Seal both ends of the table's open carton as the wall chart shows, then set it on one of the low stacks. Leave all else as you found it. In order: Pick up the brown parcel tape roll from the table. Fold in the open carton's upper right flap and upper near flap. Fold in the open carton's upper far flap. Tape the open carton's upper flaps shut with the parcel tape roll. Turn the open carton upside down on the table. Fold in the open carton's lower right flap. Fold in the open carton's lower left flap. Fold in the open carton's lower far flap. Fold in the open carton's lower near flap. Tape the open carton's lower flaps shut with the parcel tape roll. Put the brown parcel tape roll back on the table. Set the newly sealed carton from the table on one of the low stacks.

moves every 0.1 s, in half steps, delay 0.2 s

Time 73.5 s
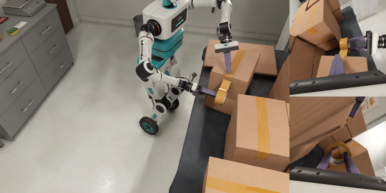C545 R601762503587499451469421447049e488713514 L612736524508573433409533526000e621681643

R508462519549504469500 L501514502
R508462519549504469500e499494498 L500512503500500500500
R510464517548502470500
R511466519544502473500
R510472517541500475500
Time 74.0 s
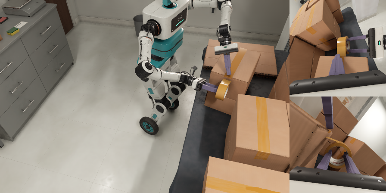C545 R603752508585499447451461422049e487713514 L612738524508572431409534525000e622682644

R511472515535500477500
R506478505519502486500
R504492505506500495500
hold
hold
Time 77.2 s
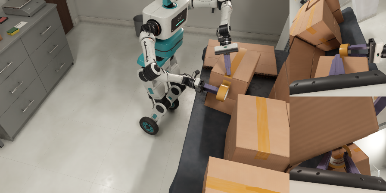C545 R605764512585498448472414457049e497718515 L612738524508572431409534525000e622682644

R504488505522500486500
R504490505515500489500
hold
hold
hold
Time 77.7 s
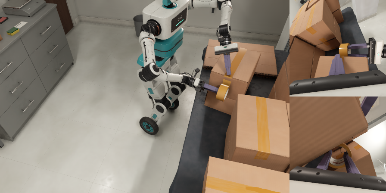C545 R605763512585499447466422448049e496719515 L612738524508572431409534525000e622682644

L498516501
L498520501
L498522501
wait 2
R505494504505498496500
R506484505515498489500
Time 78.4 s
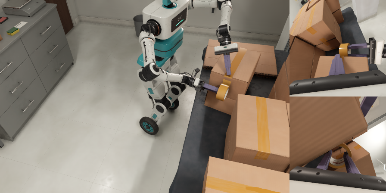C545 R605763512585499447466422448049e496719515 L612738524508572431409534525000e622683644

R506470505523498484500
R505466506527498483500
R505466504529498482500
R504468502529498482500
R504468502529500482500
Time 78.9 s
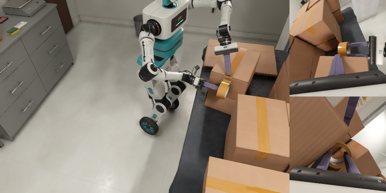C545 R605757513585499447458438434049e493717515 L612738524508572431409534525000e622683644

R503468500529500482500
R503474500523498484500
R502496499500498497500
R501518502481500511500
R504526505475500516500
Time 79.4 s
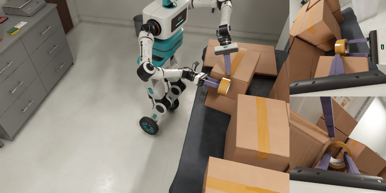C545 R605751513585499447452456424049e489716514 L612738524508571431409534525000e622683644

R507526507471500518500
R507530507471500518500
R506532508471498518500
R506530508470498519500
R506536508471498521500
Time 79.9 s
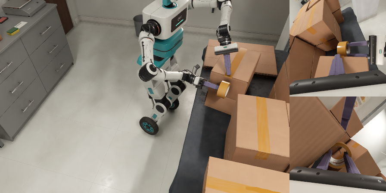C545 R606758512584498446460430440049e493718515 L612738524508572431409534525000e622683644

R506534508471498521500
R503532508474498519500
R502520506485498511500
R505508506498498504500
R505496506513498493500
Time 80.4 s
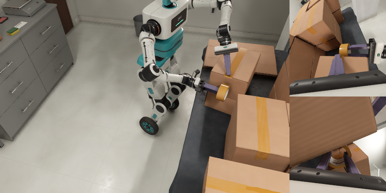C545 R605764512585498447472413459049e496720516 L612738524508572431409534525000e622683644

R505488506522498486500
R506488505517498490500
R506492505
hold
hold
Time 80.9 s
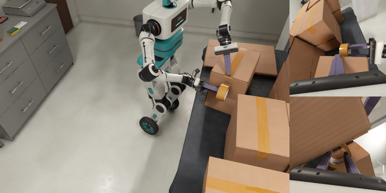C545 R605763512585499447468420450049e495720515 L612738524508572431409534525000e622683644

hold
hold
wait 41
Re492512503
Re479528508
Re471538511
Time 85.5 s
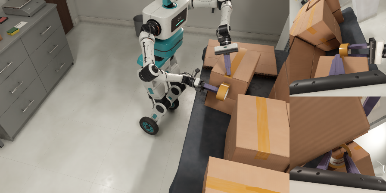C545 R605763512585499447468420450049e494721516 L612738524508572431409534525000e622683644

Re471540514
Re470540517
Re472542520
Re475540520
Re476540522
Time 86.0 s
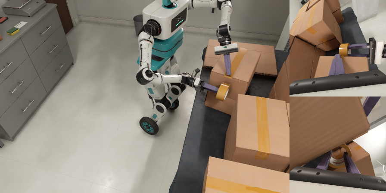C545 R605763512585499447468420450049e486731519 L613738524508572431409534525000e622683644

Re478540524
Re479540525
Re480542530
Re479544532
Re481544536
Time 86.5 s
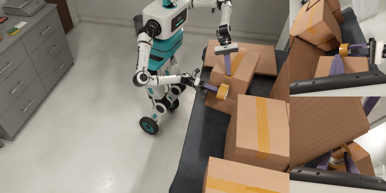C545 R605763512585499447468420450049e479742526 L613738524508572431409534525000e622683644

Re484544539
Re486546542
Re487548547
Re490548551
Re493546555
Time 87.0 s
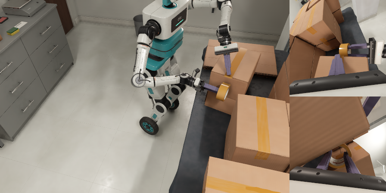C545 R605763512585499447468420450049e474754536 L613738524508572431409534525000e622683644

Re497544557
hold
Re501514519
hold
hold
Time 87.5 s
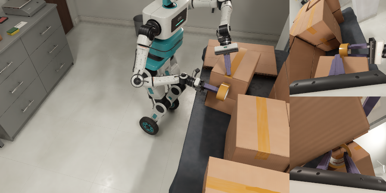C545 R605763512585499447468420450049e473762547 L613738524508572431409534525000e622683644

hold
R500498497521482488500
R497498490541466478500
R496504491547458486500
R495510494543454498500
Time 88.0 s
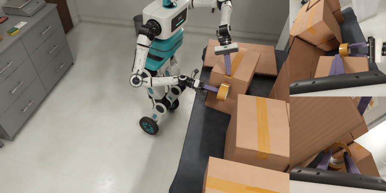C545 R605763512591499458469431434049e469760546 L613738524508571431409534525000e622683644

R494508495541452505500
R492508499539452506500
R489506498539452506500
R487504499541454509500
R486502498542466521500
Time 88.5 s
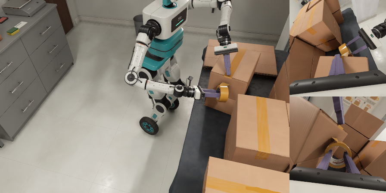C545 R603765512599510506509463407049e467744531 L612738524507571430409534525000e622683644

R483504497543476536500
R483504497540480545500
R482504498537484547500
R482506498535486551500
R481508501530490555500
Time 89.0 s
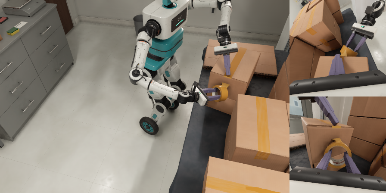C545 R599765515586533540539509408052e476729520 L612738524507571430409534525000e622683644

R480506502525502556500
R478508504522512558500
R475508506519520558500
R473510507517526557500
R474510504519532553500
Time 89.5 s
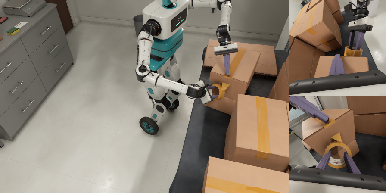C545 R594766519561561551522548415050e486720515 L612738524507571430409534525000e622683644

R477512502522540551500
R487504507528546542500
R490502503532550534500
R491502501532552531500
R493502500532552531500
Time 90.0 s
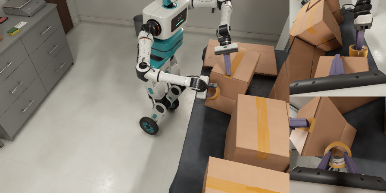C545 R588767520549573547467565432049e485714514 L612738524508571430409534525000e622683644

R493502500532550531500
R493502500534550530500
R492502499534552530500
R490504500534552530500
R492502499534550530500
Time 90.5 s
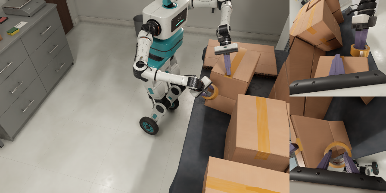C545 R586767520550574545425563480049e481712515 L612738524508571430409534525000e622683644

R492502499530546528500
R496502501517528517500
hold
R500500497
hold
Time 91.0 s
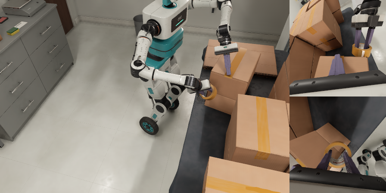C545 R584768520550574544414547518049e478711515 L612738524508571430409534525000e622683644

hold
hold
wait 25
L502500506
L509480516
L527472540505498496500
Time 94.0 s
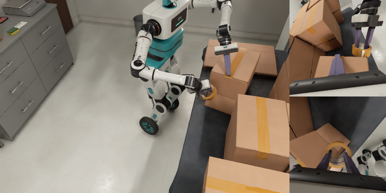C545 R584768520550574544414548518049e478711515 L612738525508572431409534525000e622682644

L541474564507498493500
L551484581509498491500e528468566
L555490589509498491500
L557492592509498491500
R503498498498502497500 L558492591508494494500
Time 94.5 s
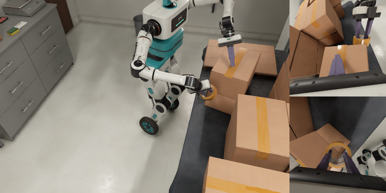C545 R584768520550574544414548518049e478711515 L624732542514575436411538525000e628675659

R521490478490504480500 L556494591502480516500
R540480456481506460500 L552494588491464541500
R550472449476508450500 L552496588484454553500e523526610
R549466455478510452500 L551496587482450557500e513528609
R543462464485510462500e490504503 L549496585482448560500e505536610
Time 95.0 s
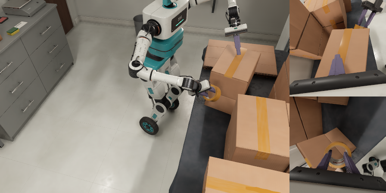C545 R592764513570564533430569514049e474712516 L639730568512575435401516501000e635678686

R538458475493508473500 L549496585481448563500e497540606
R537450486501506484500 L546502580483452569500
R532450497509504491500 L542504571482454575500
R530448501510504493500 L539508563483454582500
R528450502508504494500 L537508557483456586500
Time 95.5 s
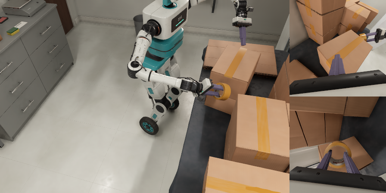C545 R602752507584547526448584515049e475713516 L651730591499566425422453459000e634689713

R517468503505502496500 L532510551485458588500
R506490501 L526514543487462591500
L517518527495470595500
L508520514500480596500
L500520503502484598500
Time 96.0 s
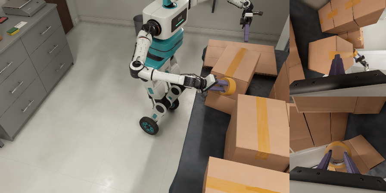C545 R606745507586544526451585520049e477712515 L659734604480547414505413451000e631700724

L499522498503486599500e513528466
L498520494509488597500e513522461
L496518491516492597500
L492518486520496596500
L491516484525500596500
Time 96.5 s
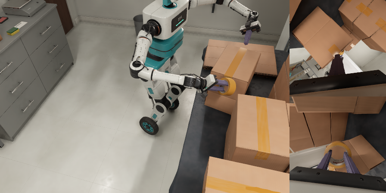C545 R606745507586544526451585520049e477713515 L658739603458522412578459453000e635708713

L491514484526502594500
L493512483523502587500
L495508489514500554500
L498504494506500518500
hold
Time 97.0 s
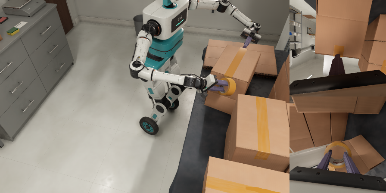C545 R606745507586544526451585520049e477713515 L656742599448501415580535452000e637716701

hold
hold
hold
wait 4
R501498502 L498504497500500500540
R502498503502500499500 L494510495500500500540
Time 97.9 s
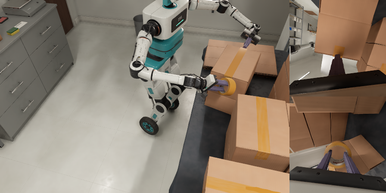C545 R606745507586544526451585520049e477713515 L656743599448501415580536452000e637716700

R504500505 L493512493500500500540
R504500505 L494512492500498500540
R505500506 L493510490500498500540
R505498506 L493510490500500500540
R506498508 L492506489500500500524
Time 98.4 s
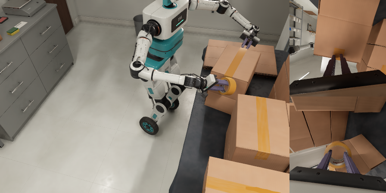C545 R607745508586544526451585520049e477713515 L654745597449501414580536452040e636717700

R508498511 L491504487
R509498516 L491502484
R511498515 L491500484
R507500513500498500500 L492500489
R506504515 L493502490
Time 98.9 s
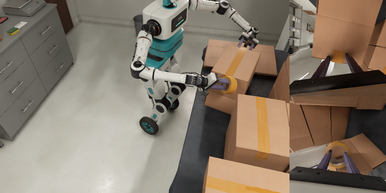C545 R609745510586544525451585520049e478713515 L652746594449501414580536452064e636718699

R506512515 L493508490
R506522515 L493514490
R505532516 L493520490
R506534515 L493528490
R508534514 L491532491
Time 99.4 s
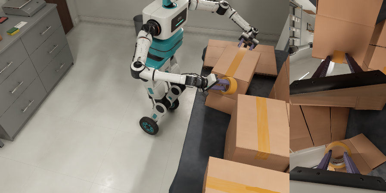C545 R609748510587543525452585520049e478714515 L652747594449500414580535452064e636719698

R508532514 L491532491
R506532515 L490532490
R506532515 L492530489
R506524515 L491526491
R507518513 L493522493
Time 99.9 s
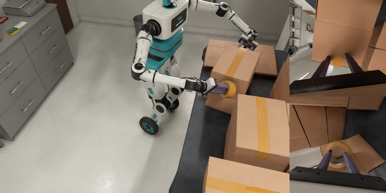C545 R609755510587543525452585520049e479717516 L653752594449500414580535452063e636722696

R502514506 L496522501
R496518498 L500526507
R496534491 L504538509
R495548489 L505548511
R495562494 L502562506
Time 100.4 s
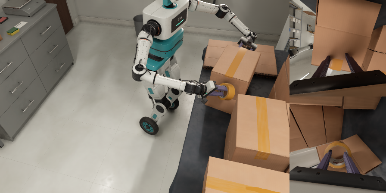C545 R608761510586544527451585520049e480720516 L653758595449501414580536452064e635724694

R499564498 L501564502
R504548505 L498548494
R507526510 L495526489
R507510513 L492510486
R505504514 L492504486
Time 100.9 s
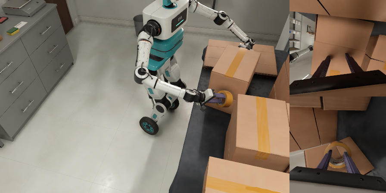C545 R609775510586543527451585520049e482726518 L653771595448501414580536452064e632733685

R505502514
L493502490
hold
hold
hold
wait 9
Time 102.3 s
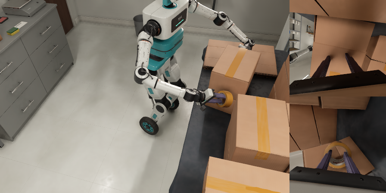C545 R609775510586544525451585520049e482726518 L652772594449501414580536452064e632733684

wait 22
R506496515 L493498490
R503472515 L491474491e514474519
R502446516 L489448491496500495500
R495442514 L482444488484500475500
R488454511 L476456488472502454500
R484464509 L474464484465502441500
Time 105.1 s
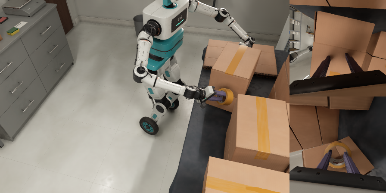C545 R608767510586544525451585520049e480722517 L651764594449501414583526451064e634727692

R484468509 L473468483461500437500
R487472509 L474472484459500436500
R489476508 L477476485459500436500
R490480507 L478480484459500436500
R491482509 L480482482459500436500
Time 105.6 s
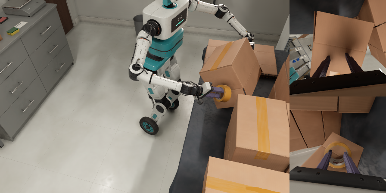C545 R602760508586544525451585519049e474717517 L646757592449501414578459453064e634725699

R493486507 L483486483459500436500
R496488508 L483486483459498436500e497504507
R497490507 L484488485460498438500
R497490510 L484488485460500438500
R497490510 L484488485459500436500
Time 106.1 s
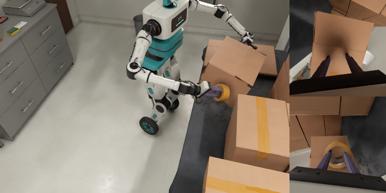C545 R599756506586544525451585520049e472715517 L643754589449501414535409478064e633727701

R497490510 L484490485457500437500
R500492510 L485490483457500437500
R501494509 L485490483460502438500
R503496508 L488490484460502438500
R506496508 L488494484459502436500
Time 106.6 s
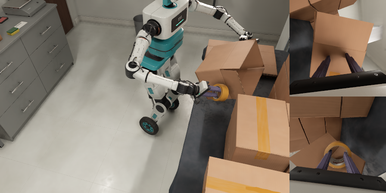C545 R597755505586544525451585520049e470714517 L642753587449501414474404514064e632730702

R507496507 L491496484457500437500e495512494
R510494507 L493496483457500437500
R510496507 L494496485460502438500
R511496509 L494496485463502443500
R510496510 L493496487477500465500
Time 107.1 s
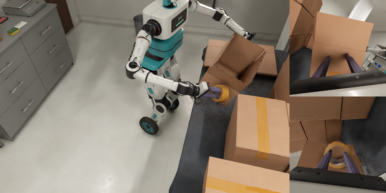C545 R597755503586544525451585520049e471715517 L643752585449500414427448544064e631734700

L493496490
L493494490497502500500
hold
hold
hold
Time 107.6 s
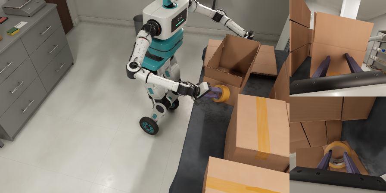C545 R598754502586544525451585520049e472715517 L644752584449500414420465548064e630735699

R506498515
R508506514e502506499 L491504491e499510498
R508520514e502520499 L490518493e499526498
R505536514e503538500 L490534490e499540498
R505546514e503548500 L490544490e498548494
R506554515e503552500 L491550491e497552492
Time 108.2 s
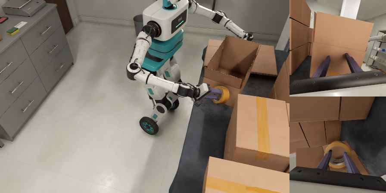C545 R598759502586544525451585520049e472719517 L643757584449500414420464548064e630740699

R508548514e503550500 L491546491e496550495
R508542514e503546500 L491540491e498546497
R506538515e503544500 L490536493e499544498
R506538515e503544500 L490538493e499544498
R506540515e503544500 L491538491e499544496
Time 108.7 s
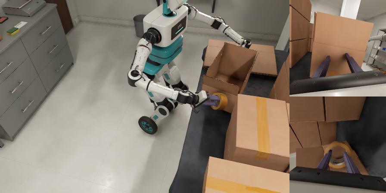C545 R598773502586544525451585520049e472732517 L643771584449500414420464548064e630753698

R508534514e502542499 L491532491e500540497
R508520514e502534499 L491518491e503532500
R505510514502498499500
hold
hold
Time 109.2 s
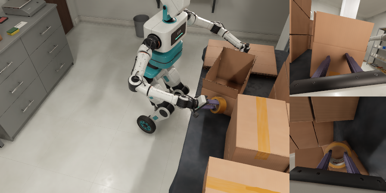C545 R598780502587543525451585520049e472741517 L643778585448499414420465549064e630761699

hold
hold
R494502495 L503498508
R481498477501498502500 L513496525500498500540
R466476470505504506500 L520480535506496488540
R457452484512506513500 L519460533513494473540
